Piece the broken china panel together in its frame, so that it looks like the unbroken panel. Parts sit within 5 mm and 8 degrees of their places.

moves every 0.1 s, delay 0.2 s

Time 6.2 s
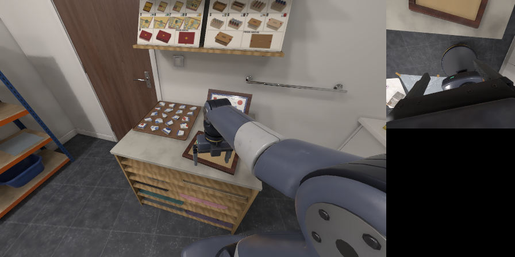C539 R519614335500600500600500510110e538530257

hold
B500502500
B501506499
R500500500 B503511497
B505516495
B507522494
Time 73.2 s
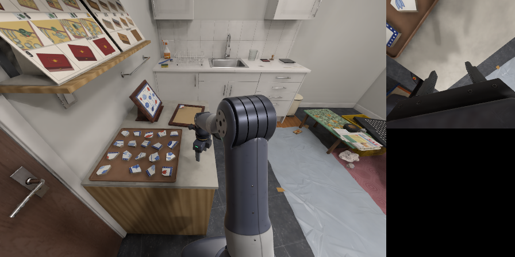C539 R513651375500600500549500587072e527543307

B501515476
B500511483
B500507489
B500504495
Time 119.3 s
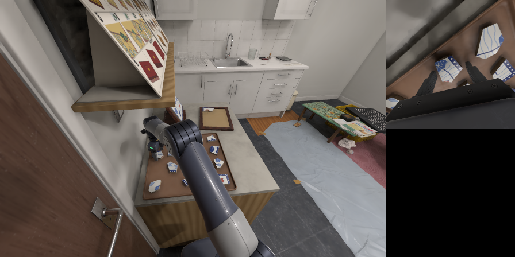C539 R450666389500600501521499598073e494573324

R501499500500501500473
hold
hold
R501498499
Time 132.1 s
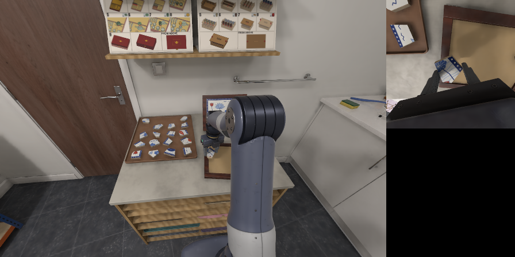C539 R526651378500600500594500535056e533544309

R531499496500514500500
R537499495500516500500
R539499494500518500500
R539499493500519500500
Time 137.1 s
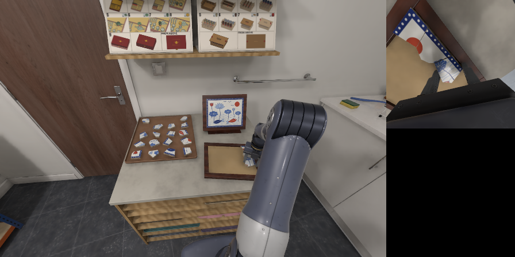C539 R581664371500600499590500456056e558550313

R500499499500500500500
hold
hold
hold
hold
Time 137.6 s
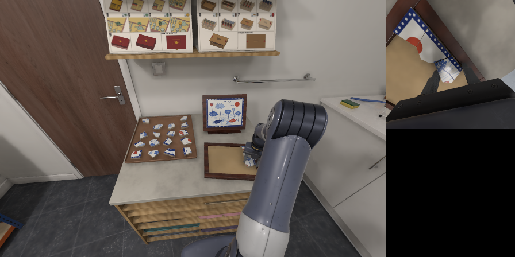C539 R581664371500600500590500457056e558549313

hold
R500500500500500500514
R500500500500500500509
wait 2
R500499499
R500498499
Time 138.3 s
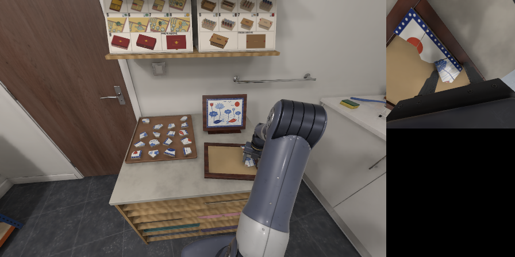C539 R581664371500600500590500457065e558550313

R500496499
R500491500
R501487500
R501486500
R500487500
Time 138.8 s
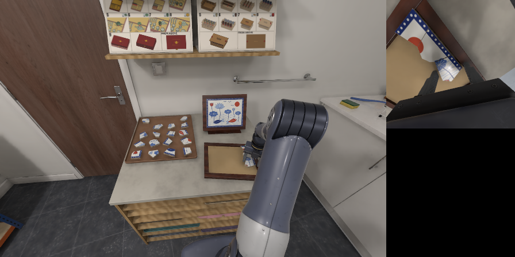C539 R581662372500600500590500457065e557548311

R500491500
R500495499
hold
R500499499
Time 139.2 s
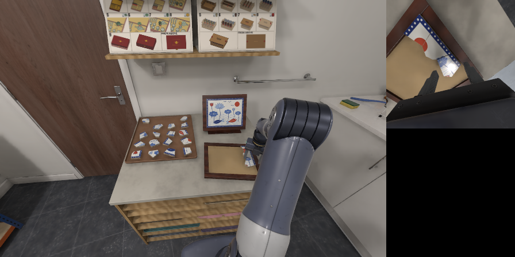C539 R582657372500600500590500457065e556547309

hold
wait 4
B501503500
B502512500
B504524500
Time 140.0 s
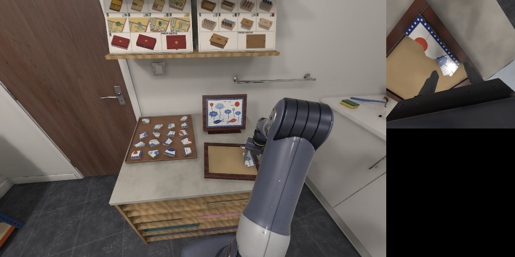C539 R581657372500600500590500457065e556547309

B507537501
B509546501
B510554501
B510558501
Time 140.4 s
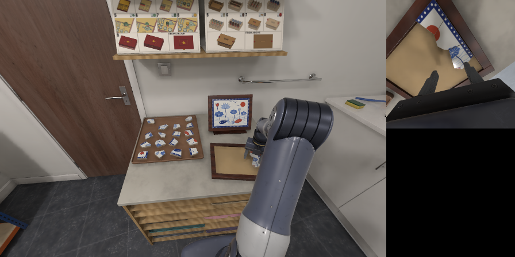C539 R581657372500600500590500457065e556547309

B511561501
B511561501
B511557501
B509549501
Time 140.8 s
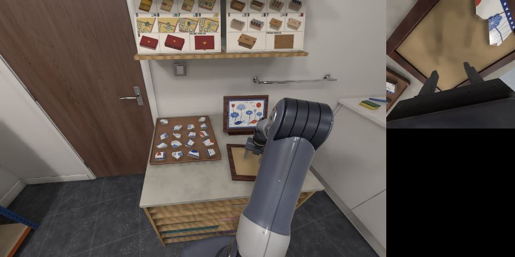C539 R582657372500600500590500457065e557547309

B508542501
B506530500
B503518500
hold
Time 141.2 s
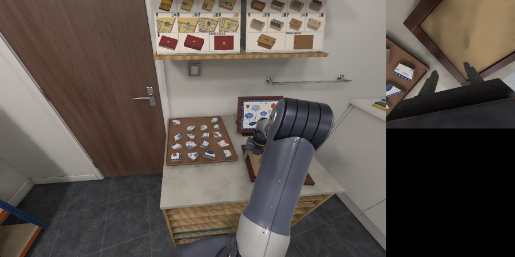C539 R582657371500600500590500457065e557547309

hold
hold
hold
R499499500500499500510
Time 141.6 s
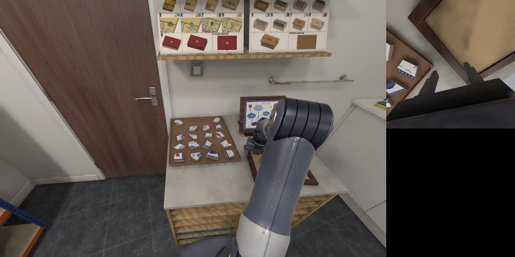C539 R582657372500600500590500457065e556547309

R498499502500497500500
R497498504500494500500
R495498506500492500500
R493498510500489500500
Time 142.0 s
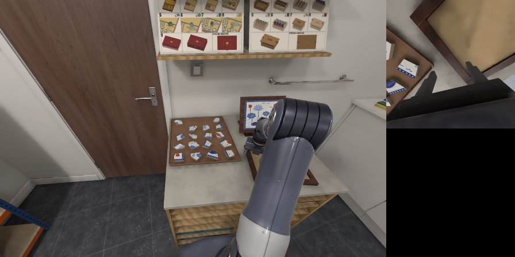C539 R581656373500600500592500461075e556547310

R491498513500486500500
R490498515500483500500
R489498515500482500500
R489497515500482500500
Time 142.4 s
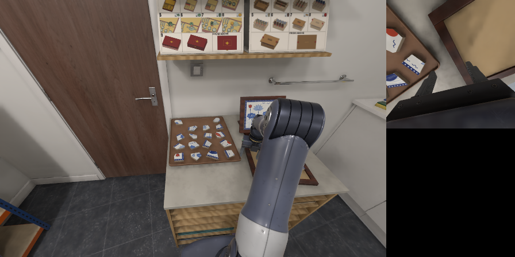C539 R577656378500600499598500481075e555549313

R489496515501482500500
R488497515501482500500
R488498515500482500500
R487498515500482500500
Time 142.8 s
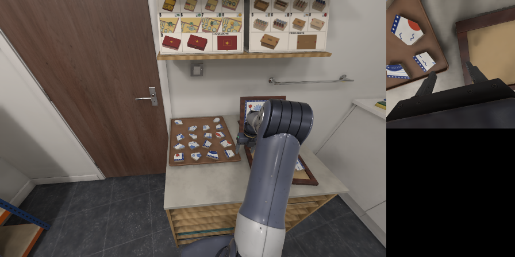C539 R572655385500600500600500509075e553551316

R487498514500482500500
R487499515500482500500
R488500516500482500500
R488499516501482500500
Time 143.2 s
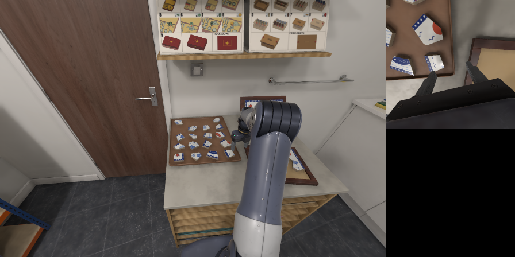C539 R566654392500600499593500536075e550554321

R489499515501482500500
R489500515500482500500
R489502515500482500500
R490503515500482500500
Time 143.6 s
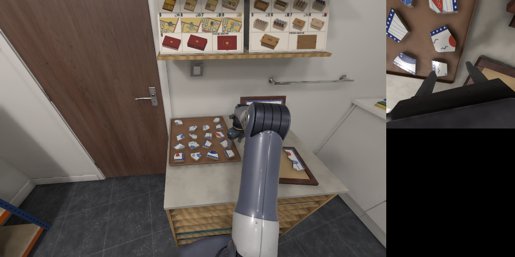C539 R561654399501600500579500561075e548558325

R490504514500484500500
R491505513500488500500
R493505511501493500500
R495505508501497500500
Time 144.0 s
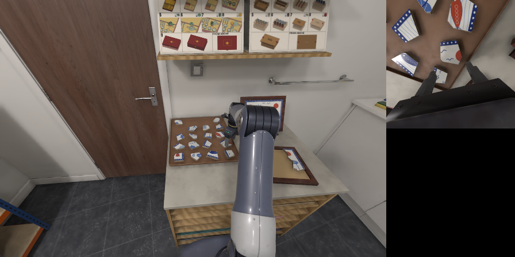C539 R557656406501600499563500578075e546563330

R496507506
R498507505
R499506503
R499504502
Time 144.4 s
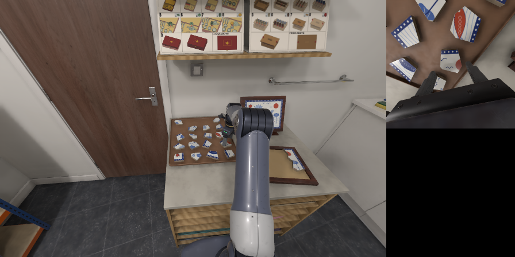C539 R555660409501600500560500580075e545566333

R499503500
R499503499
R500502499
hold
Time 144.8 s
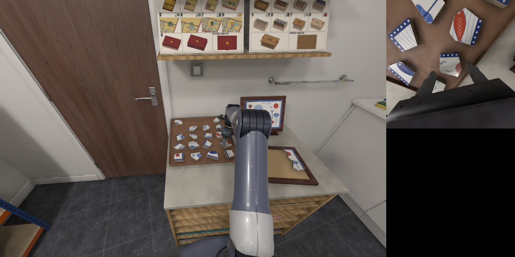C539 R554661410501600500561499580075e545567333

hold
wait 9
R500500499
R500502499
R499503499
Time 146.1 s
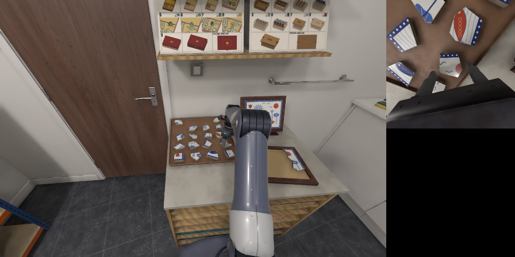C539 R555662410501600500561499580075e545567334

R499504499
R499505499
R500505499
R500504499
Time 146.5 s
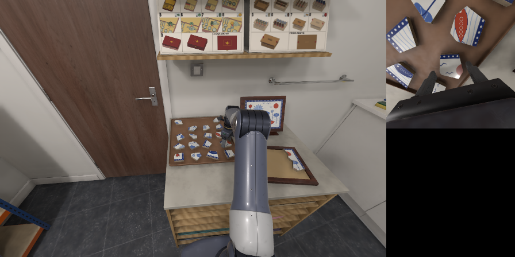C539 R554664410501600500561500580075e545568334

R500503498
R500502498
hold
hold
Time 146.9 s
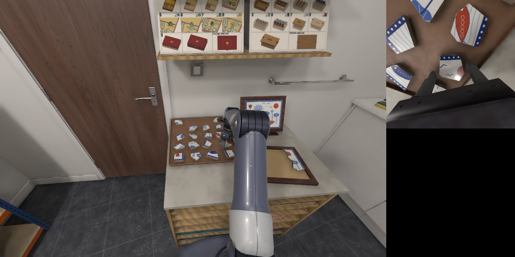C539 R554666410501600500561499580075e545569335

R501499500
hold
hold
hold
hold
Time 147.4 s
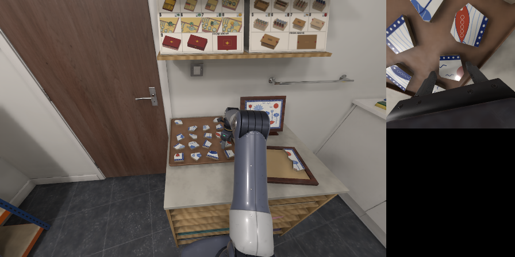C539 R554666410501600500561499580075e545569335

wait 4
R500500499
R500500498
R500500498
hold
hold
R500500499500500500473
hold
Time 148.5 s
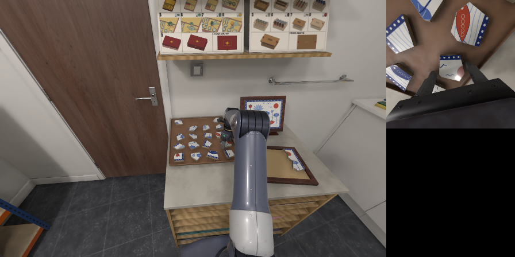C539 R554666410501600500561499580075e545569335

hold
hold
hold
hold
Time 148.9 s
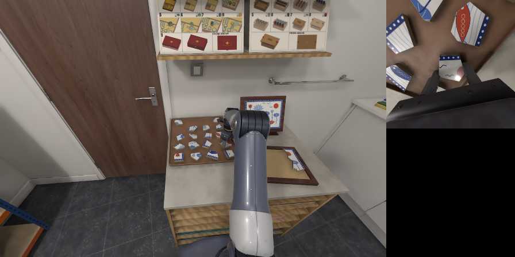C539 R554666410501600500561499580058e545569335

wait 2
R500499500
R500498500
R500496500
R500492500
R501489500
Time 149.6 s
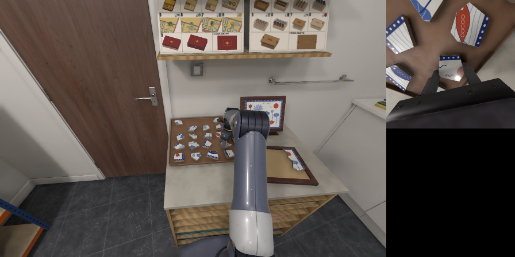C539 R554666410501600500561500580058e545569335

R501489499
R501489499
R500493499
hold
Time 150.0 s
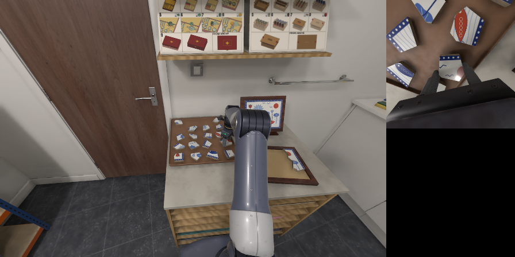C539 R554661410501600500561499580058e545567333

hold
R501494499500501500500
R504489498500503500500
R515485495500506501500
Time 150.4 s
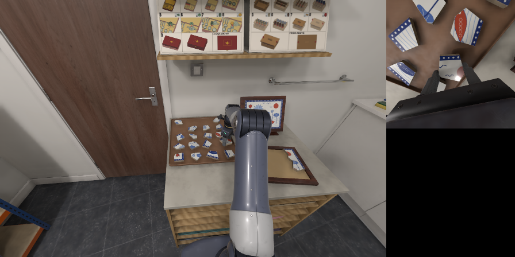C539 R554660410501600500561500579058e545567333

R527484492500509501500
R537486490500512500500
R542489488500513499500
R546491486500514500500
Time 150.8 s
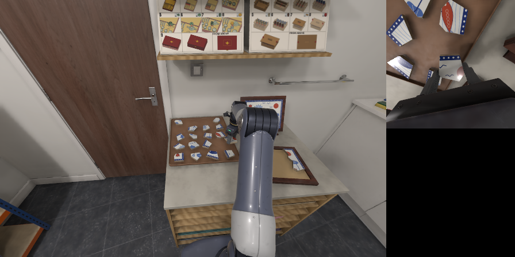C539 R565654407500600500571500571058e550564330

R548493485500514500500
R548495486500514500500
R547496486500514500500
R547496486500513499500
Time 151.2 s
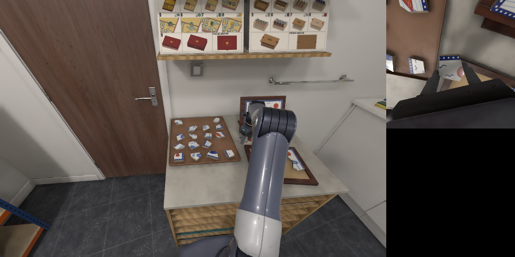C539 R586651401500600500584500554058e560563327

R545497487500513499500
R545500488500514500500
R547503487500514500500
R545505486500513500500
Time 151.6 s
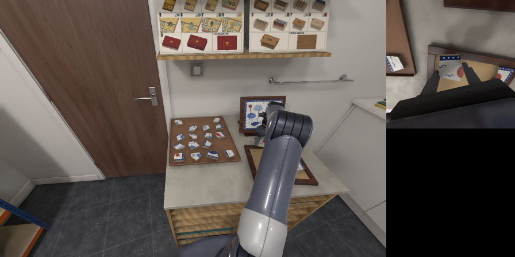C539 R606651396500600500594500535058e570565325

R543505487501512499500
R537506490501507499500
R531506492
R522509493
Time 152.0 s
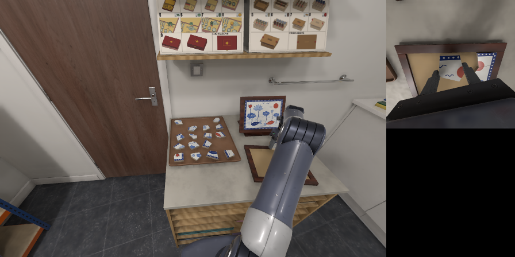C539 R625654391500600500598500519058e579571324

R516510494500500500500
R509509497
R505507498
R502504499
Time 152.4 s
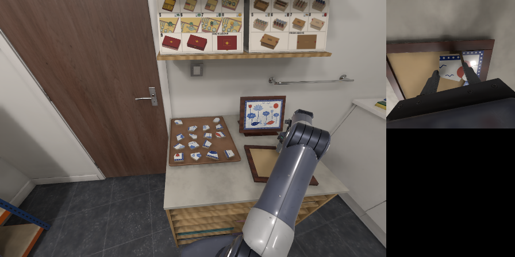C539 R632658389500600500598500519058e584576324

R500501499
hold
hold
hold
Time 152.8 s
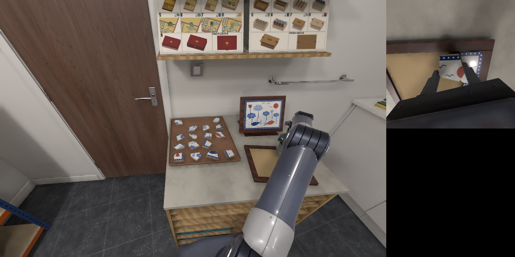C539 R633660389500600500598500519058e584577324

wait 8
R499498499
hold
hold
hold
R499500499
R500502499
R500504499
R500505499500501500500
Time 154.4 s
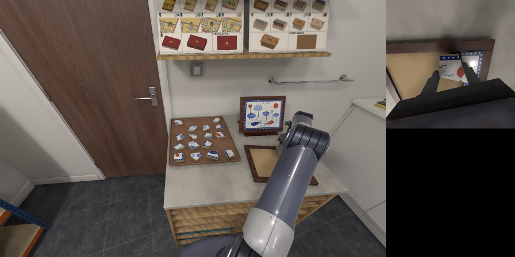C539 R633660389500600500598500519058e584576324

R499504499
R499502500
hold
hold
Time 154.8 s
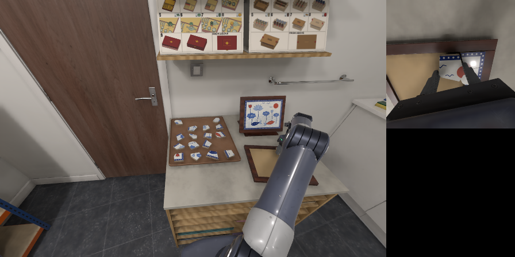C539 R633662389500600500598500518058e584577324

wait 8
R500500499
R501500499
hold
R502500500
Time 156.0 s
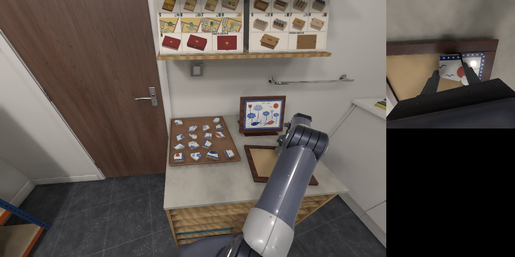C539 R633663389500600500598500518058e585578325

hold
R501499499
R500499499
hold
hold
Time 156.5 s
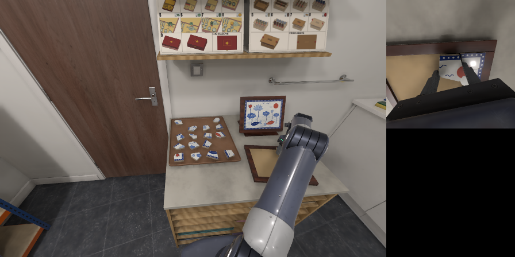C539 R634663389500600500598500518058e585578325

hold
hold
hold
R499499499500500500514
R499499499500500500509
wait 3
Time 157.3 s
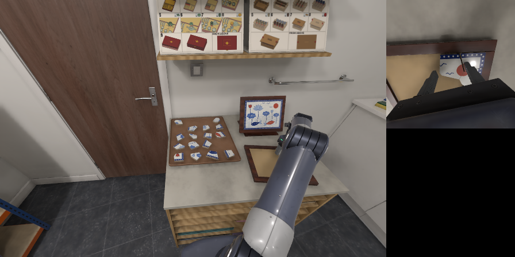C539 R634663389500600500598500518067e585578325

R500497500
R500494500
R499490499
R498486499
R499485499
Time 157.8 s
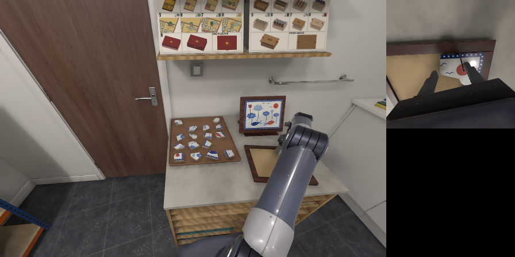C539 R634660389500600500598500518067e585578324

R500487499
R500491499
R499495499
hold
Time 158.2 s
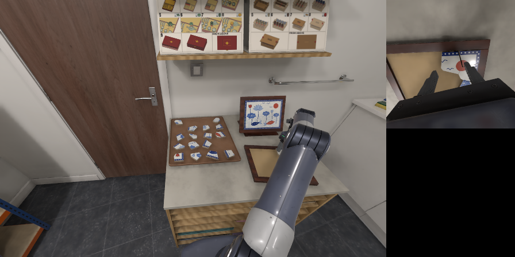C539 R634655389500600500598500518067e584576324

hold
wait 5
R496499501500500500489
R492499502500499500500
R485499504500498500500
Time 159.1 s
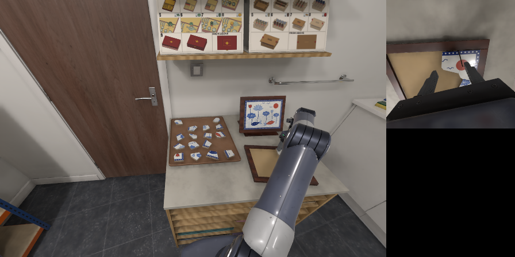C539 R633655389500600500598500518065e584576324

R478498506500498500500
R470496509500497500500
R464495511500496500500
R457497512500495500500
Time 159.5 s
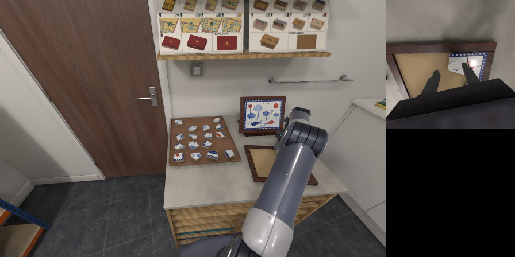C539 R626655392500600500598500521056e579572325

R452499513500495500500
R451499513500495500500
R451498513500494500500
R450498513501494500500
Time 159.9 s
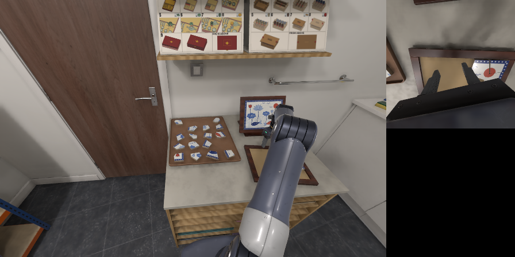C539 R606654398500600499596500528056e569567327

R450498513501495500500
R450497513500495501500
R450498514500494501500
R451499514500494500500
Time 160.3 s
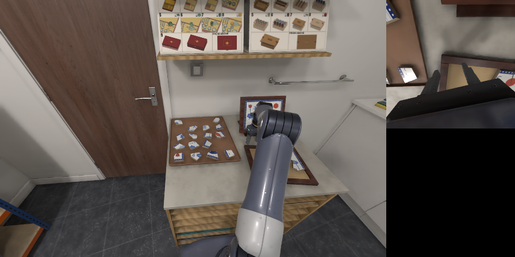C539 R584653404501600500593499536056e558565329

R451501513500495500500
R451501512500495500500
R451500512500495501500
R450499513500494501500
